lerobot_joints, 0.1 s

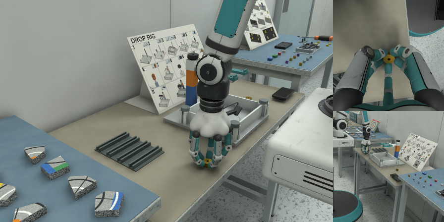R joints -10 19 145 0 16 -100, 357 54 22, 0 0 -100, -33 94 0, 24, tips 0 -17 147, 18 -6 147, 12 17 147, -13 17 147, -19 -6 147. Torso joints 626. Base. Camera 36 642 471, 56 -71 -42, -79 -62 0
{"j1.pos": -10.0, "j2.pos": 19.3, "j3.pos": 144.9, "j4.pos": 0.4, "j5.pos": 15.8, "j6.pos": -99.6, "grip.pos": 15, "thumb_x.pos": 0.0, "thumb_y.pos": -17.1, "thumb_z.pos": 146.9, "index_x.pos": 18.2, "index_y.pos": -6.0, "index_z.pos": 146.8, "middle_x.pos": 11.9, "middle_y.pos": 17.2, "middle_z.pos": 146.7, "ring_x.pos": -12.9, "ring_y.pos": 17.1, "ring_z.pos": 147.1, "little_x.pos": -18.8, "little_y.pos": -5.5, "little_z.pos": 146.9, "t1.pos": 625.5, "forward.pos": 0.0, "left.pos": 0.0, "turn_left.pos": 0.0}

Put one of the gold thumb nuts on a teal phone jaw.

{"j1.pos": -10.0, "j2.pos": 19.4, "j3.pos": 144.9, "j4.pos": 0.4, "j5.pos": 15.7, "j6.pos": -99.6, "grip.pos": 17, "thumb_x.pos": 0.0, "thumb_y.pos": -20.7, "thumb_z.pos": 146.9, "index_x.pos": 21.2, "index_y.pos": -7.0, "index_z.pos": 146.8, "middle_x.pos": 13.9, "middle_y.pos": 19.7, "middle_z.pos": 146.7, "ring_x.pos": -14.9, "ring_y.pos": 19.5, "ring_z.pos": 147.1, "little_x.pos": -21.6, "little_y.pos": -6.6, "little_z.pos": 147.0, "t1.pos": 625.5, "forward.pos": 0.0, "left.pos": 0.0, "turn_left.pos": 0.0}
